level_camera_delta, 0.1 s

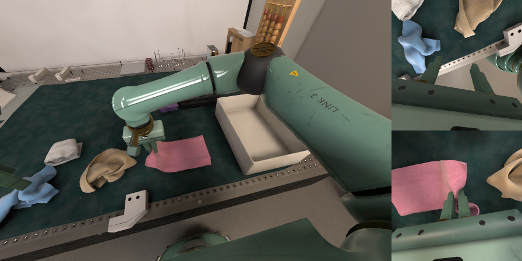R -155 405 251, 0 100 0, -97 0 -26, 8. L -411 292 109, 0 100 0, 90 0 -43, 60. Base. Camera 1291, 0 76 65, 100 0 0

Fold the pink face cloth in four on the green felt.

R517489505498500505497 B500500500
